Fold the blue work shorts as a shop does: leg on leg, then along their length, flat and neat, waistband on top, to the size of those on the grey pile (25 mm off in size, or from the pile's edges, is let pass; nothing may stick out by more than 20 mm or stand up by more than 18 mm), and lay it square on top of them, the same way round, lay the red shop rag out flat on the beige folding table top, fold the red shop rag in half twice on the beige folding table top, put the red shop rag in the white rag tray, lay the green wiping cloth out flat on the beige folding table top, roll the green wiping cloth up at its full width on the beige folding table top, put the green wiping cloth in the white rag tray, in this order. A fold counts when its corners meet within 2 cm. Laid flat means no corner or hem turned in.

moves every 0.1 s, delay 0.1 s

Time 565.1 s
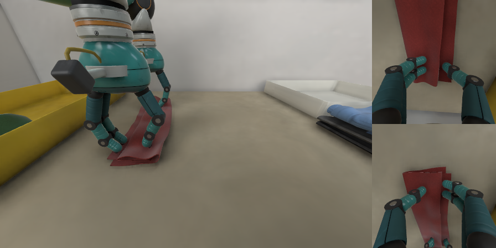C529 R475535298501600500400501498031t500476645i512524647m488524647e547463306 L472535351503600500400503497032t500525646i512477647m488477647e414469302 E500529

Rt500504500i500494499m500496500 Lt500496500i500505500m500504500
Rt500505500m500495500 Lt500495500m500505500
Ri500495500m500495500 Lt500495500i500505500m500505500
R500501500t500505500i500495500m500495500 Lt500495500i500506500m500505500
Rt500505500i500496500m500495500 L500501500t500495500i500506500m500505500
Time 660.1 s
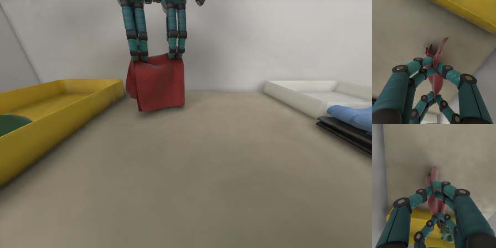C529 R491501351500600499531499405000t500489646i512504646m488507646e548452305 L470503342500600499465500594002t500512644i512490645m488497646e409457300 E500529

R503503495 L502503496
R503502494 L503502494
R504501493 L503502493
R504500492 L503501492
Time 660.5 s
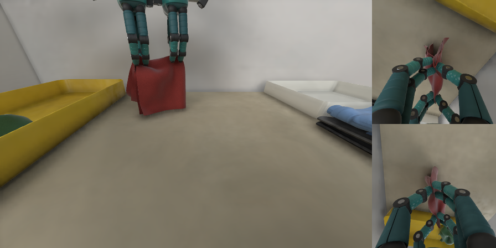C529 R492503349500600500531500405000t500489646i512504646m488507646e552453306 L471504340500600499465500594002t500512644i512490645m488497646e409458300 E500529

R504500491 L503500491
R504500491 L503500490
R505501492 L504501490
R504502492 L503501491500500500500
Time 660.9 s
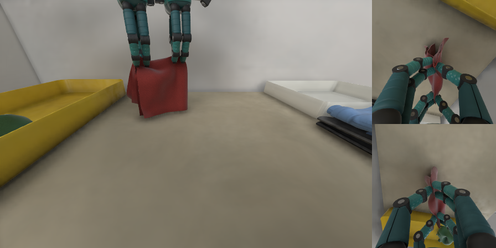C529 R493503345500600500531500405000t500489646i512504646m488507646e556453306 L472505336500600500465500594002t500512644i512490645m488497646e408458299 E500529

R504502492 L503502492
R503502492e508498500 L503503492
R503502493 L503504492e499500500
R503502494 L503503493
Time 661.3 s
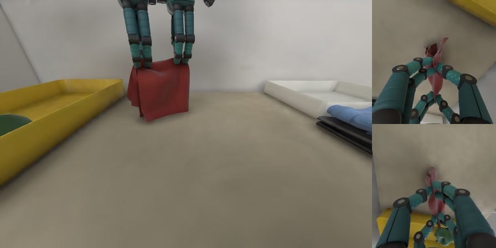C529 R495504342500600500531500405000t500489646i512504646m488507646e560453306 L474505332500600500465500594002t500512644i512490645m488497646e407459299 E500529

R502502494 L502501495
R502504495 L501504495
R502502497 L501503497
hold
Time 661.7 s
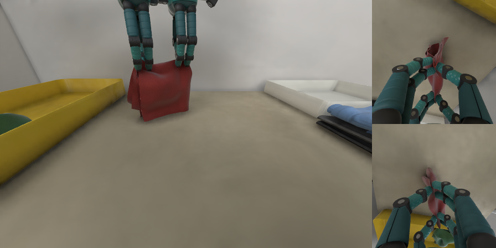C529 R496505339500600500531500405000t500489646i512504646m488507646e562453306 L475506330500600500465500594002t500512644i512490645m488497646e407458299 E500529

hold
hold
R500500500
hold
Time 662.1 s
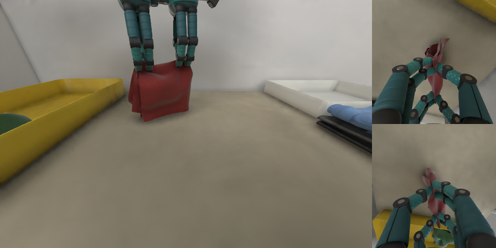C529 R496505339500600500531500405000t500489646i512504646m488507646e563453306 L475506329500600500465500594002t500512644i512490645m488497646e407458299 E500529

hold
hold
hold
hold
L500500499
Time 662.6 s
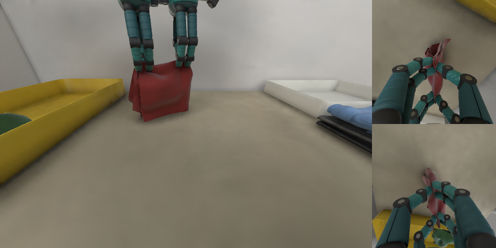C529 R496505339500600500531500405000t500489646i512504646m488507646e563453306 L475506329500600500465500594002t500512644i512490645m488497646e407458299 E500529

hold
hold
hold
hold
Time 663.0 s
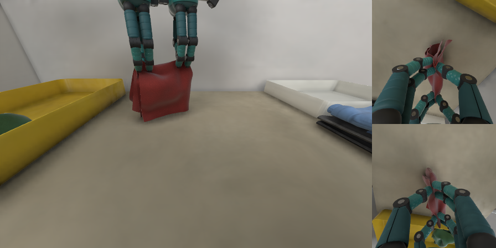C529 R496505339500600500531500405000t500489646i512504646m488507646e563453306 L475506329500600500465500594002t500512644i512490645m488497646e407458299 E500529

hold
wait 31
R501501499 L500501499
R501501497 L500503498
R502503496 L501504496
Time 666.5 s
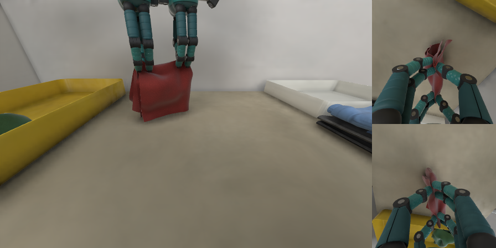C529 R496505338500600500531500405000t500489646i512504646m488507646e563454306 L475507329500600500465500594002t500512644i512490645m488497646e407458299 E500529

R502504495 L502504495
R502505495 L503505495
R502505495 L503506494
R503505495 L503506494
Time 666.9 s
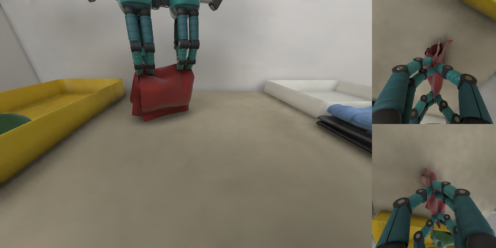C529 R497507336500600500531500405000t500489646i512504646m488507646e565455306 L476508327500600500465500594002t500512644i512490645m488497646e407459299 E500529

R503504495 L502505495
R502503496499500501500 L502504496
R501502497 L501503497
hold
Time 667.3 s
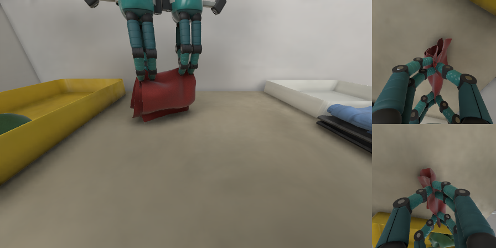C529 R498509334499600500531500405000t500489646i512504646m488507646e567456306 L477511325500600500465500594002t500512644i512490645m488497646e407461299 E500529

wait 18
Lt500480490
hold
hold
hold
hold
hold
R500498500 L500499500
R501496499 L500496499
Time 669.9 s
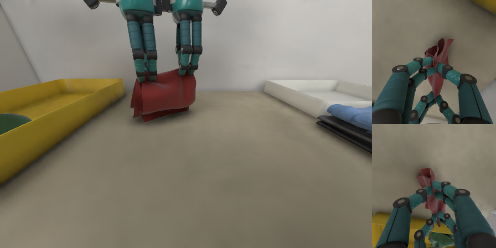C529 R498509334499600499531499405000t500489646i512504646m488507646e567456305 L477511325500600500465500594002t500512644i512490645m488497646e407461299 E500529

R501493499 L501494499
R501492499501500500500 L501492499
R501491499 L501491498
R501490499 L500490497
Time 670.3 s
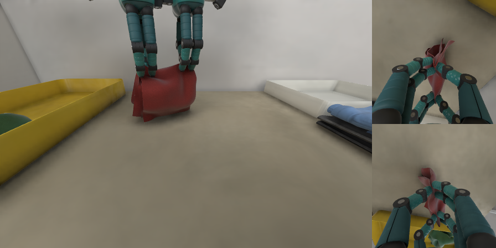C529 R498506333499600500531500405000t500489646i512504646m488507646e568455305 L477508324500600500465500594002t500512644i512490645m488497646e408459300 E500529

R501490499 L500490498
R501491499 L500490499
R501491500 L500490499500500500500
R501491500 L500491498
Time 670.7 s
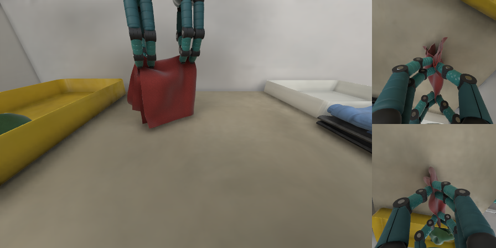C529 R499502333499600500531500405000t500489646i512504646m488507646e568453305 L478503323500600500465500594002t500512644i512490645m488497646e408457299 E500529

R501492499500500499500 L501494498
R501494499 L501496499
L500497500
hold
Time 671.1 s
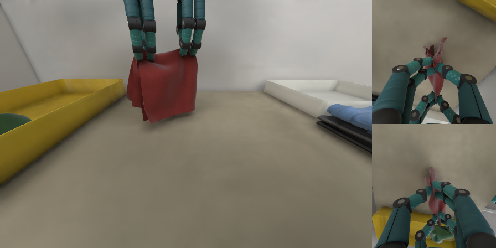C529 R499499333500600500531500405000t500489646i512504646m488507646e567451305 L478501323500600500465500594002t500512644i512490645m488497646e408456300 E500529

hold
hold
hold
hold
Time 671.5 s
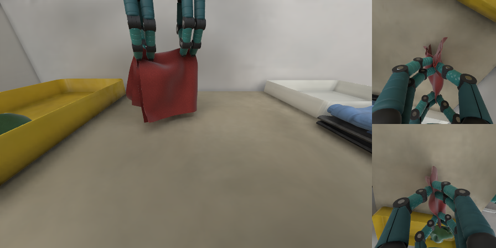C529 R499499333500600500531500405000t500489646i512504646m488507646e567451305 L478500323500600500465500594002t500512644i512490645m488497646e408456300 E500529

hold
hold
hold
hold
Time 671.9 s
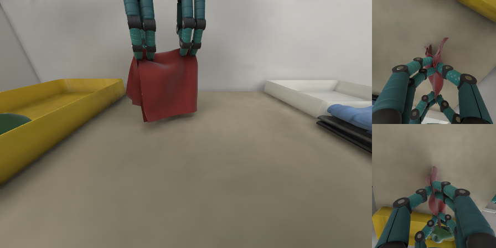C529 R499499333500600500531500405000t500489646i512504646m488507646e567451305 L478500323500600500465500594002t500512644i512490645m488497646e408456300 E500529

hold
hold
hold
hold
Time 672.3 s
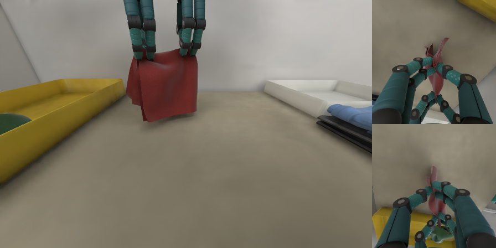C529 R499499333500600500531500405000t500489646i512504646m488507646e567451305 L478500323500600500465500594002t500512644i512490645m488497646e408456300 E500529

hold
hold
hold
hold
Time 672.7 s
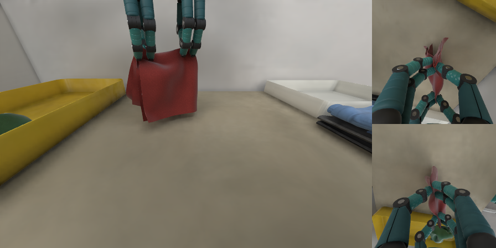C529 R499499333500600500531500405000t500489646i512504646m488507646e567451305 L478500323500600500465500594002t500512644i512490645m488497646e408456300 E500529

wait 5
R501499498 L500501498500501499500
R502499495501502498500 L500501497501502498500
R502498492501503497500 L500501496501503497500
R501497491501504497500 L500501496501504496500
R501497493501505496500 L501502497501504496500
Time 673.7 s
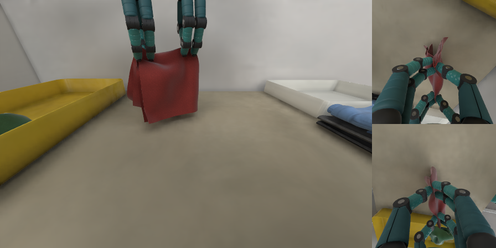C529 R500499331502600501529500404000t500489646i512504646m488507646e568450305 L478501322503600501468500595002t500512644i512490645m488497646e406456299 E500529

R501498494502505495500 L501503498502505496500
R501499496502505495500 L500503499502505495500
R501499497501504496500 L499503500501504495500
R500499499501503497500 L499503501501503497500
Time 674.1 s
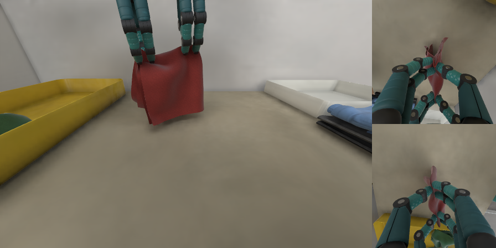C529 R500498328509600503522501402000t500489646i512504646m488507646e566448305 L479502321510599503475499597001t500512644i512490645m488497646e403458297 E500529

R499500501501502498500 L499503502501503498500
R498502506500502499500 L498503505
R497502510 L497503509
R497503513e493498500 L497504512
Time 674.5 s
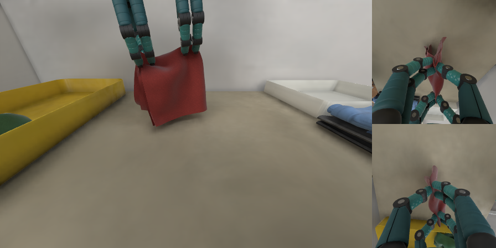C529 R500498329513599504518502402000t500489646i512504646m488507646e563448305 L478503322514599504479499598001t500512644i512490645m488497646e401460296 E500529

R497504514 L496504514
R497504513 L496504513
R497505512 L496504512
R497503512 L496503512
